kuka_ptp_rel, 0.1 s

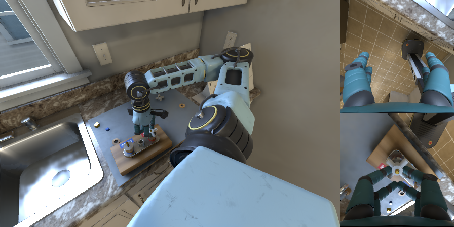R joints 43 93 -47 139 -91 86 120, 319 -311 118, 0 0 -100, -29 96 0, 16, tips 19 -16 130, 19 16 130, -19 6 126, -19 -6 126. L joints 4 120 21 117 -52 97 -56, 350 321 329, 0 0 -100, 0 -100 0, 112, tips 19 66 131, 19 -66 131, -19 -66 131, -19 66 131. Torso joints 777. Base. Head -63 47. Camera 89 -71 563, 31 -61 -73, -89 -45 0

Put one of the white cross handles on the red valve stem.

R: GRIP(18.4)
R: SET_thumb({thumb_x 0.0, thumb_y -8.2, thumb_z 2.1})
R: SET_index({index_x 0.0, index_y 12.3, index_z 3.7})
R: SET_middle({middle_x 0.0, middle_y 5.7, middle_z 1.6})
R: SET_ring({ring_x 0.0, ring_y -5.7, ring_z 1.6})
